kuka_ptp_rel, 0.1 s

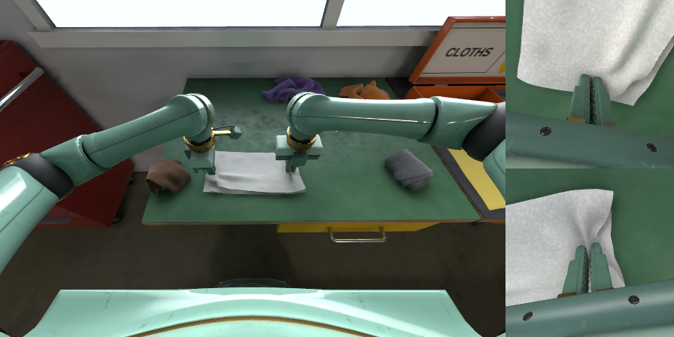R joints 89 32 -96 105 106 -97 103, 468 -114 819, 1 0 -100, 3 -100 0, 5. L joints 68 31 -70 107 106 -123 24, 461 123 819, 0 0 -100, -100 -5 0, 3. Torso joints 259. Base. Head 0 57. Camera 169 0 1279, 54 0 -84, 0 -100 0

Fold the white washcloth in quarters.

R: GRIP(4.2)
L: PTP_REL {A1 0.16, A2 -0.43, A3 0.25, A4 -1.25, A5 -0.14, A6 0.10, A7 -0.92}
L: GRIP(6.7)
